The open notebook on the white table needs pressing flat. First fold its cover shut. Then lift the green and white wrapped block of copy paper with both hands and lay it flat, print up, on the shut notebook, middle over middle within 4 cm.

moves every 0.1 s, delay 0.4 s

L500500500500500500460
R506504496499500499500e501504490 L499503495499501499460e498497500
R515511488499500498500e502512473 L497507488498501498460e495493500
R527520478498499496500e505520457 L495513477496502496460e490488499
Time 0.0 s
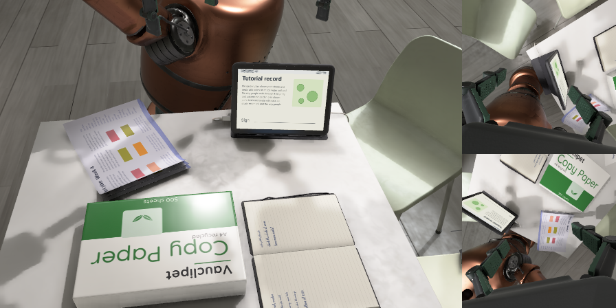C543 R480588429500600500438500421138e410564465 L562606483500600500438500421138e607581549

R538528469497499495500e510520454 L493519468495503495460e486483497
R545534463496499493500e513515461 L492523462493504494460e482482495
R549536461495499492500 L492524459492505494460e483488489
R550536460495499492500 L492525459492505493460e486497485
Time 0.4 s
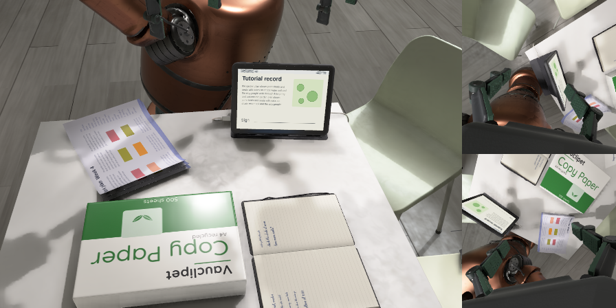C543 R483590427502600499439500421138e411567459 L561608480502600498438500422115e605579549

R551536460495499492500 L492525458492505493460
R551537459495499492500 L492526457492505493460
R551537460495499491500 L492525458492505494460
R550536460495499491500e521511474 L491525458492505493460
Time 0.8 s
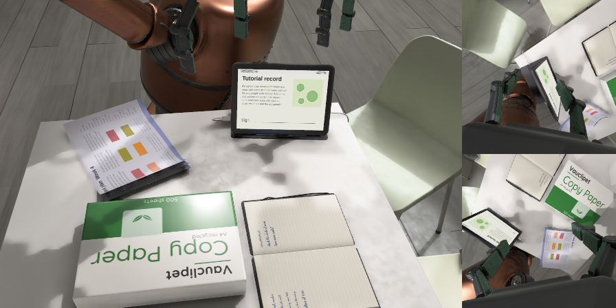C543 R498601415508600495440501420138e416570447 L559616467508599491434499425078e600575545

R550536459494499491500e522509476 L491525458492504493460
R550536459494499491500 L491525458492504493460
R550536459494499491500 L491525458492505494467
R551535460495499491500 L492525458491505494500
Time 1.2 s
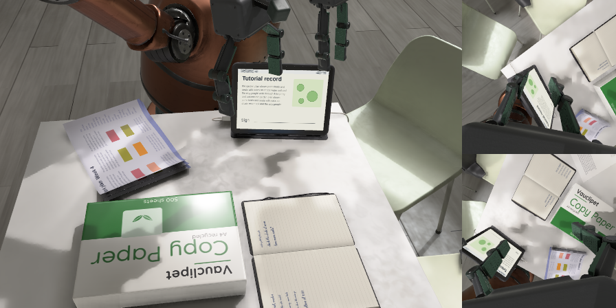C543 R515613402516598491440502420138e424571441 L556624454515597483430499429042e596578537

R551536459495499491500e533504485 L492526458491505493500
R551536458494499491500e535508483 L492526458492505493500e487521476
R551536458494499491500e534514480 L491525457492505493500
R551535459494499491500e536515481 L491525457492505494500
